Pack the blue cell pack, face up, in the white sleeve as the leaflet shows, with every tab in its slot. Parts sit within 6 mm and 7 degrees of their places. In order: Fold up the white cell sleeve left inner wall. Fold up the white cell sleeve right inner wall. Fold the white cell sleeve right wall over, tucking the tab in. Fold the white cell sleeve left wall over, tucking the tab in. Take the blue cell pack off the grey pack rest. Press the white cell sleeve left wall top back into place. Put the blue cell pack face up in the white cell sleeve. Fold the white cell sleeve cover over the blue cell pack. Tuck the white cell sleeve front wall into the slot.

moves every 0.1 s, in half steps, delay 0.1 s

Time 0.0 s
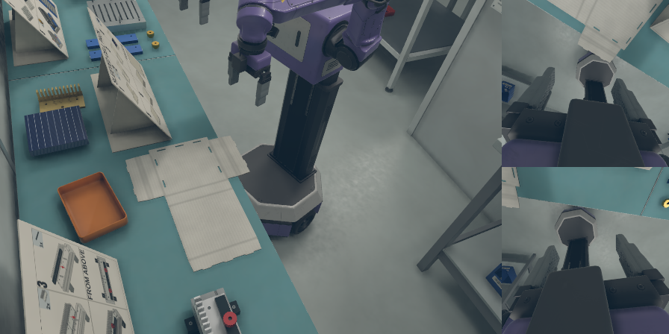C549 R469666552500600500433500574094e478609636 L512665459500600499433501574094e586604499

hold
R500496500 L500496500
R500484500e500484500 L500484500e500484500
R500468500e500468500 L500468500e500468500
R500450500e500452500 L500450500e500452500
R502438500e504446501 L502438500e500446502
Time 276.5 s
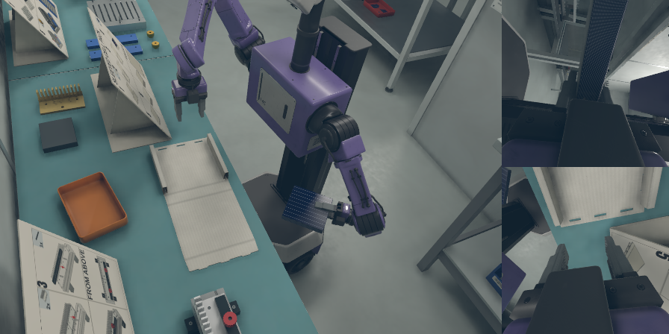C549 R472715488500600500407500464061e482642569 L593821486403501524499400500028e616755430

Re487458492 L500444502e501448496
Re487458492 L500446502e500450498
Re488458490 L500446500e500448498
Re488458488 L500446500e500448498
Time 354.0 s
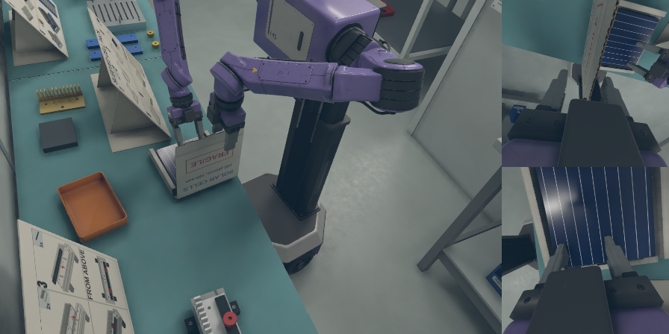C549 R474733475522590462414500449061e453622552 L498684435496600507449492586056e578611407

L498488500502500500500
L498474500e508500499
L498462500504500503500
L498458500506500503503
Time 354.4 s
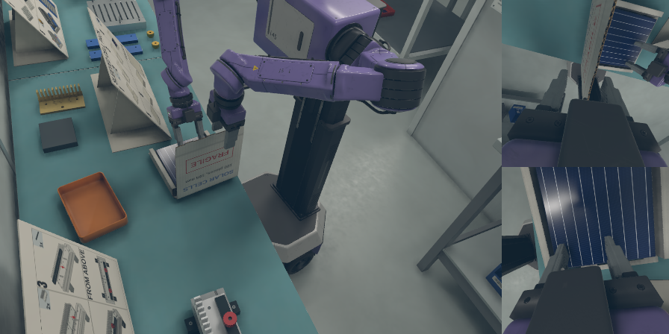C549 R474733475522590462414500449061e453622552 L498682435496600508449491586056e579611407

L498462498506500503500
L499468496508500503503
L501480492513500506500
L502490488519500509504
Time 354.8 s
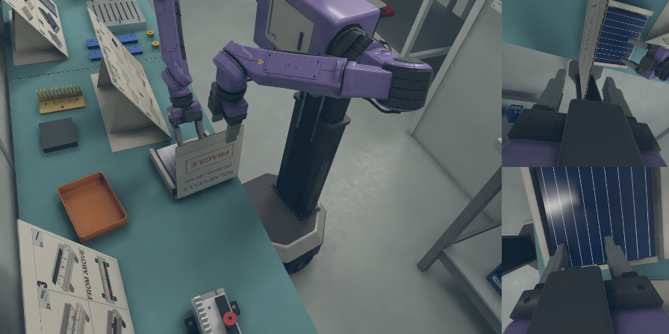C549 R474733475522590462414500449061e453622552 L498675435493599512449486585062e582611407

L507498481522500512500
L511498474524500514504
L514498468526500515500
L516496466528500515505
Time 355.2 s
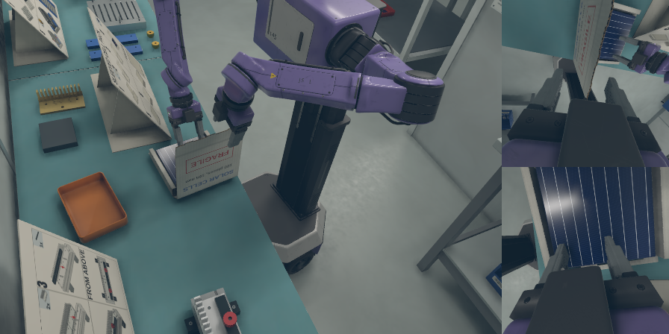C549 R474733475522590462414500449061e453622552 L500675431486596524451472582070e589616405

L514496468530500516500
L511498472529500517504
L506504479529500517500
L502512486529500517504
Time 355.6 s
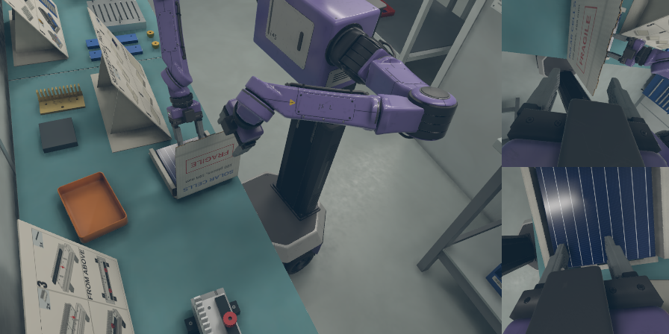C549 R474733475522590462414500449061e453622552 L503674426476588541455453576079e599624403

L499530492532500516500
L497546493531500518503
L497564493531498518500
L495576495531498518504
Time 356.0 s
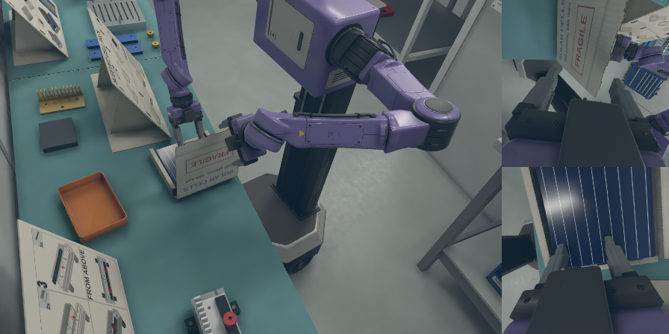C549 R474733475522590462414500449061e453622552 L503680424467576556461435566086e603631403

L495586495531498518500
L494590497531500518504
L492588497531500518500
L492582499531500518500
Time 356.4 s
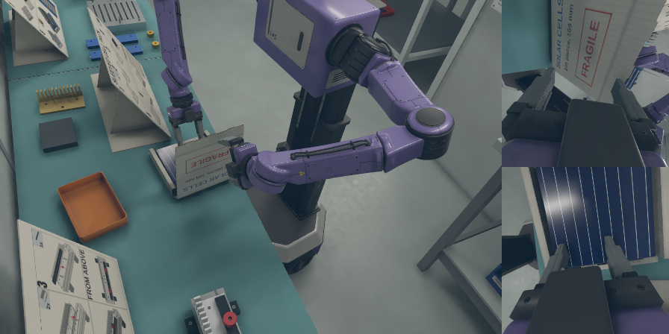C549 R474733475522590462414500449061e453622552 L502694424460560569469420552094e604636402

L492576501527498517500
Re501504492 L491572504522498514500e467536494
L488572510518498511500e462538495
L483570515515500509500e456538496
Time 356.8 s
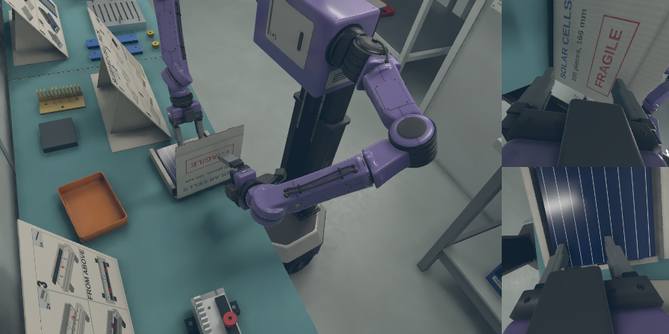C549 R474733475522590462414500449061e453622552 L501707424455544577477410538094e598641401

L480568521515500509500
L479562525513500508500
L479550527513498506500
L479540527511498506500
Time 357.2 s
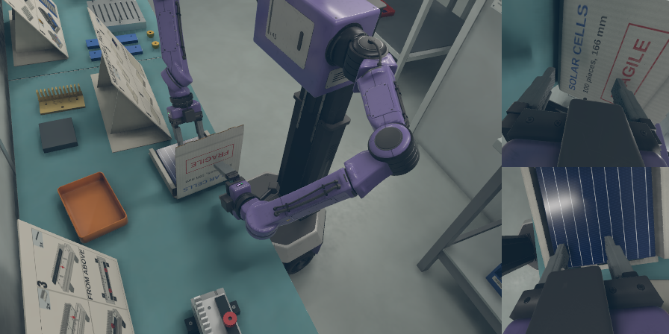C549 R474733475522590462414500449061e453622552 L498719428453535581482406530094e590648400

L481530529
L480522531
L480516533
L480514533500500500500
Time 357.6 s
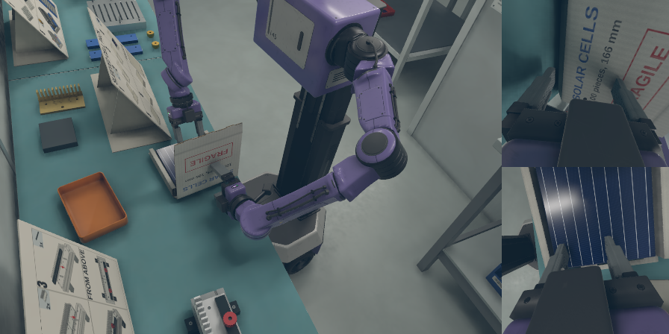C549 R474733475522590462414500449061e453622552 L494724434451530582484405526094e584653401

L480510531
L483508527
L489504518
hold
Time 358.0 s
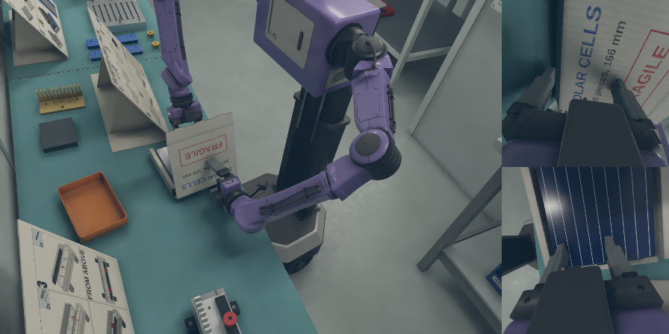C549 R474733475522590462414500449061e453622552 L492725438451530582484405526094e581654401

hold
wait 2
L495500503
L493500507
L490500512493500495500
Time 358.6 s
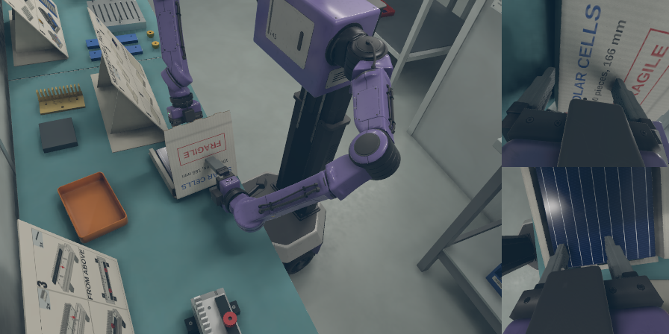C549 R474733475522590462414500449061e453622552 L491725439451530582484405526094e581654401

L490498512487500492500
L489498514482500489500
L489496514480500488500
L489496516480500488500
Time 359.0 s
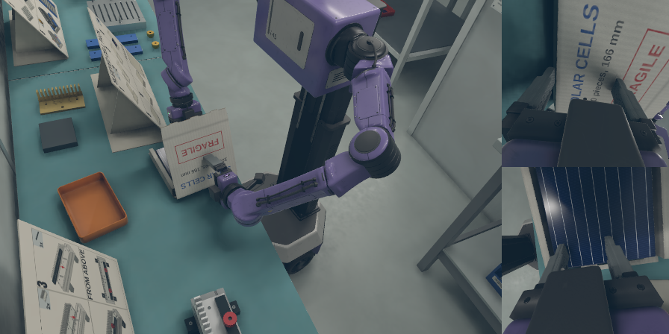C549 R474733475522590463414500449061e453622552 L490726441453539579479408533094e580650400

L489496516481500491500
L489496516481500491500
L489496518481502491500
L489496518482502489500
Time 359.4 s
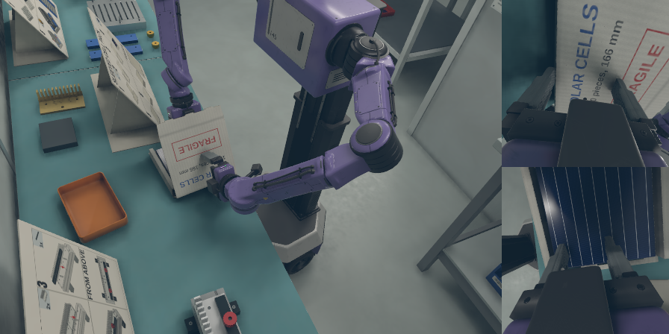C549 R474733475522590463414500449061e453621552 L489726443456551574474414543094e579646400

L489496518484502489500
L491496515489500494500
hold
L495496507
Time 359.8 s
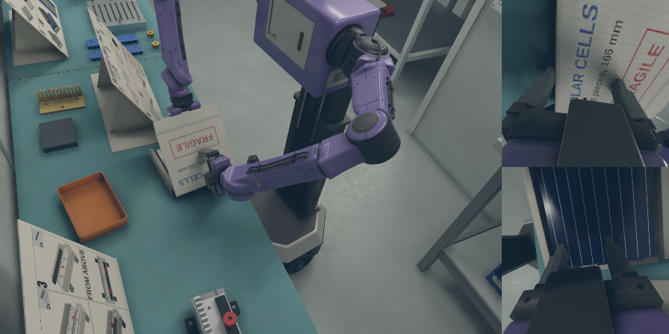C549 R474733475522590463414500449061e453621552 L488726444460561568468421553094e575640400

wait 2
L494496509
L492496511
L492494513
L491494515502500500500
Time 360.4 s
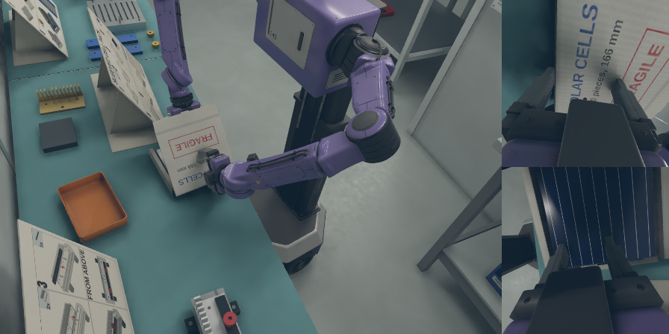C549 R474733475522590463414500449061e453621552 L488726444460562567468422553094e575639401

L489494516
L489494516502502500500
L489496516
L489496516
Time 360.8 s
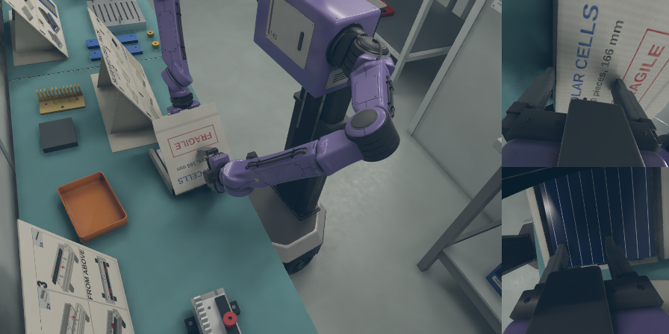C549 R474733475522590463414500449061e453621552 L488725445460563567467422554094e574638401

hold
L491498515
L492500513504500503500
hold
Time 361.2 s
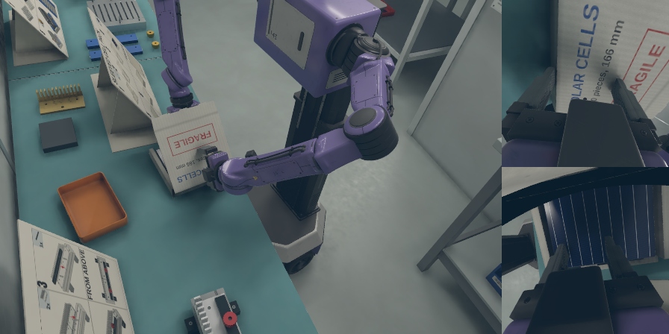C549 R474733475522590463414500449061e453622552 L487725446461564566467423554094e573638401

hold
hold
R500514500 L491500515504500501500
L489500516502500500500
L489500518
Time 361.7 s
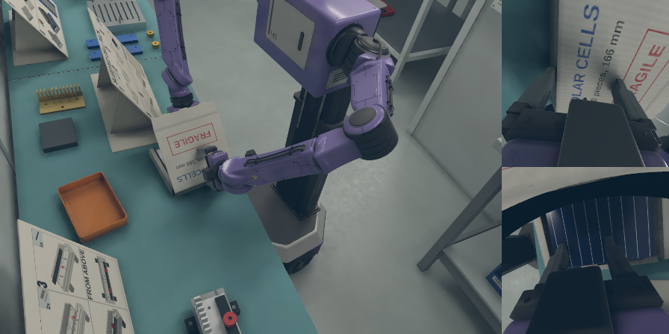C549 R474733475521590463414500449061e453622552 L487725446461564566467423555094e573637401

L488502520502502500500
L488502520
L488502520
L489502518502500502500
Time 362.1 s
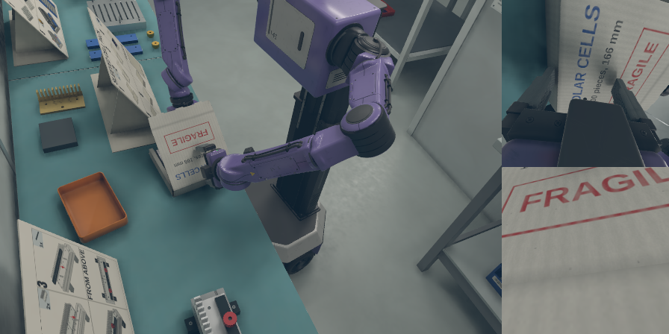C549 R474733475522590463414500449061e453622552 L486725448462565565466424556094e571636401

L489502516
L489502516
hold
hold
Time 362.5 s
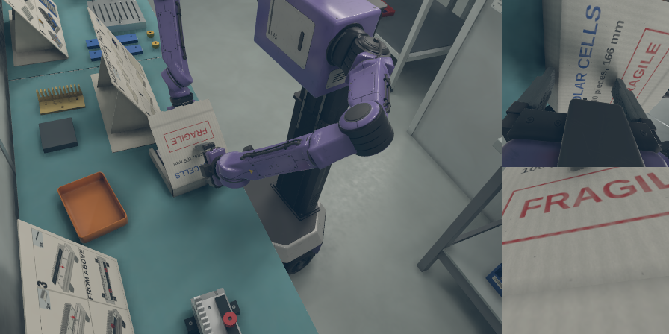C549 R474733475521590463414500449061e453622552 L486725449461566564466425557094e570636402

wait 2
L492500509
R498514502500500500497 L495500507
R498504502 L495500505
R497496504500500500494 L498500502
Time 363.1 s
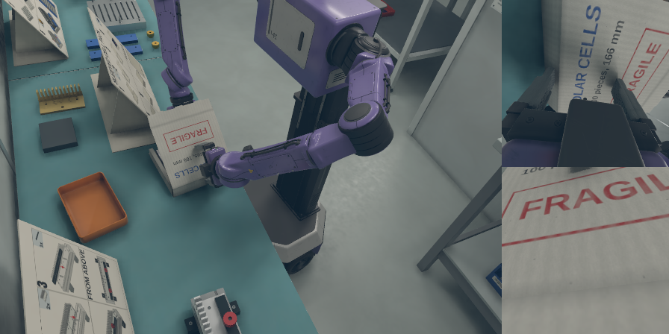C549 R474733475522590463414500449058e453622552 L485725449461566564466425557094e570636402

R495486507502500502500 L498500502504500501500
R492480511502500502492
R489478525504500503500
R487484538506500503492
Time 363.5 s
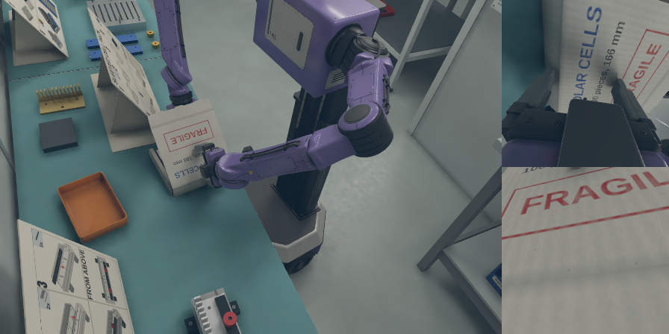C549 R473732476521591463414499449044e453620552 L485725449461565565466424556094e571636401

R481488551506500503500
R477490561508500503495
R475490562509500506500
R473490562513500506500e505474529
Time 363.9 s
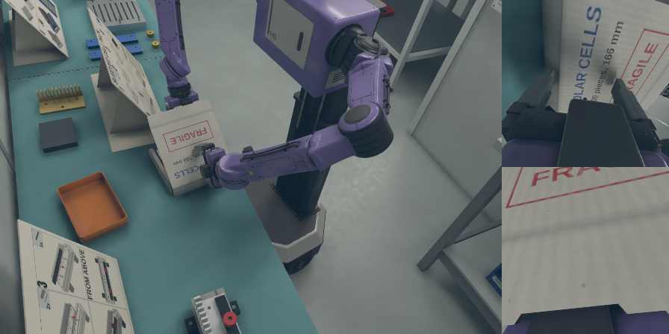C549 R471729483519592466414499449031e453615558 L485725449461565565466424556094e571636401

R471490558515500509500e508474524 L497500504498500500500
R472492554517500509500 L497500506494500497500
R473494548515500509500 L497502508491502494500
R474494542513500506500 L496504509487502492500
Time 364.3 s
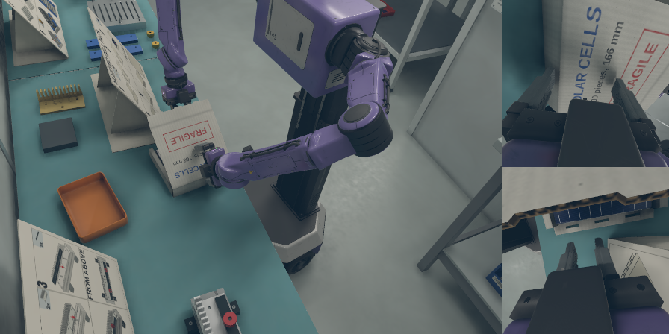C549 R466727493515595473414499449031e454610563 L485725449462566564466425557094e570636402

R477494537511500506500 L494506509481500491500e465468514
R482496531509500504500 L494508511478500488500
R489498518506500503500 L494508511476500486500
R494500509 L494510511474500485500
